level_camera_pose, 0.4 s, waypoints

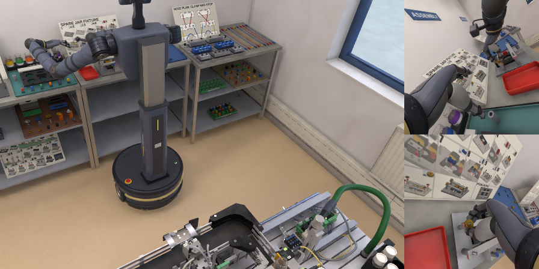R -644 1161 2105, 0 100 0, 9 0 100, 18, tips 14 30 124, 24 63 126, 6 64 126, -10 43 56, -22 42 51. L -854 1105 2039, 33 86 38, -56 50 -66, 96, tips 15 12 123, 21 -106 124, 4 -106 125, -13 -107 122, -28 -104 102. Base. Camera 1247, 5 65 76, 100 -8 0
R339790776500600500509500600018t500500500i500500500m500500500r500500500l500500500 L287776760533586538444550434096t500500500i500500500m500500500r500500500l500500500 B500500500

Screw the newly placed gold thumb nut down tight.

R339790776500600500510500599031t501491500i499509500m500508500r500499502l500499501
